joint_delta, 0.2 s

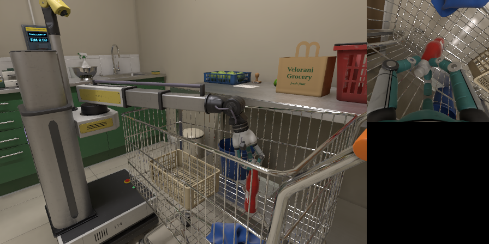R joints 70 186 186 0 -71 -162, 350 -840 694, 11 -31 -95, -2 95 -31, 21, tips 0 -25 145, 10 5 145, -17 10 146. Torso joints 446. Camera -302 -1211 1112, 61 73 -31, 76 -65 -3

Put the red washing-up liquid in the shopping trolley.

R500500500500500500497t499534480i483481485m533470464 T498
